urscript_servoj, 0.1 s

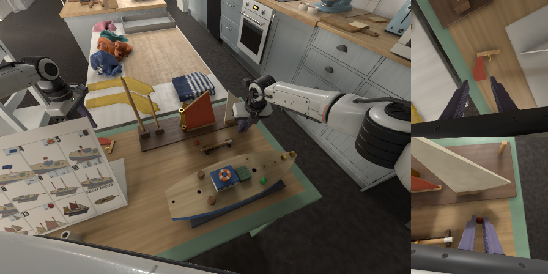R joints 81 5 -107 43 -90 57 -154, 653 -64 30, 25 7 -97, 28 -96 0, 15. L joints 76 61 -87 59 89 -78 -80, 506 532 71, 0 -1 -100, -98 -21 0, 50. Torso joints 408. Base. Head 9 51. Camera 146 13 572, 62 10 -77, 16 -99 0
servoj([1.4055, 0.0798, -1.8686, 0.7578, -1.5786, 0.9967, -2.6832]) # right
rq_move(225) # right
servoj([1.3201, 1.0620, -1.5195, 1.0264, 1.5594, -1.3645, -1.3925]) # left
rq_move(155) # left
set_torso([0.408])
set_base([0.000, 0.000, 0.0000])
set_head([0.1643, 0.8853])

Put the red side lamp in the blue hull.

servoj([1.4831, 0.1383, -1.8620, 0.8910, -1.5766, 1.0498, -2.6214]) # right
rq_move(232) # right
servoj([1.3201, 1.0624, -1.5195, 1.0273, 1.5592, -1.3645, -1.3921]) # left
